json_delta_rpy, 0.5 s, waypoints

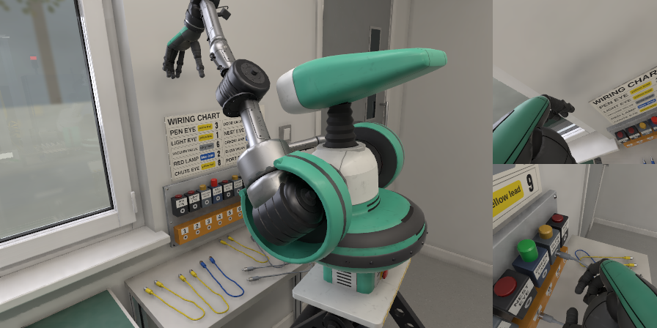R 491 -357 220, 49 6 -87, -18 -97 -16, 12, tips 17 28 106, 17 66 108, 7 44 74, -10 40 66, -21 39 59. L 515 -20 690, 3 0 -100, -100 0 -3, 96, tips 15 12 123, 21 -106 124, 4 -106 125, -13 -107 122, -28 -104 102. Base. Camera -227 649 666, 60 -75 -27, -79 -61 -5

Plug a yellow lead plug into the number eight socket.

{"right": {"position": {"x": 16.8, "y": 145.5, "z": -77.8}, "rotation": {"roll": -8.9, "pitch": -2.0, "yaw": 9.2}, "grip": 0.11, "thumb": {"thumb_x": -0.4, "thumb_y": 0.6, "thumb_z": -0.3}, "index": {"index_x": -0.1, "index_y": 0.0, "index_z": 0.0}, "middle": {"middle_x": 0.0, "middle_y": -0.1, "middle_z": -0.5}, "ring": {"ring_x": 0.0, "ring_y": -0.1, "ring_z": 0.0}, "little": {"little_x": 0.1, "little_y": -0.2, "little_z": 0.3}}, "left": {"position": {"x": -0.1, "y": 0.0, "z": 0.0}}, "base": {"forward": 0.1, "left": 0.0, "turn_left": 0.0}}
